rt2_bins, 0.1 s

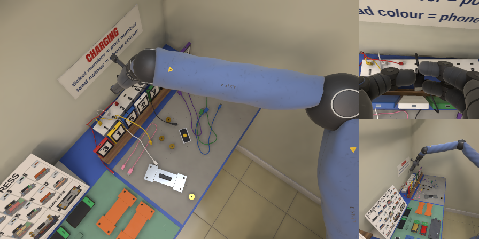R 543 -1115 1076, 32 -42 -85, -75 -66 4, 5, tips 0 -16 158, 15 8 161, -15 16 160. Base. Camera 427 -610 1880, -8 -35 -94, -98 19 1

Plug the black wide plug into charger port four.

0 134 121 115 126 127 127 255 128 128 128 128 128 128 128 128 128 128 128 128
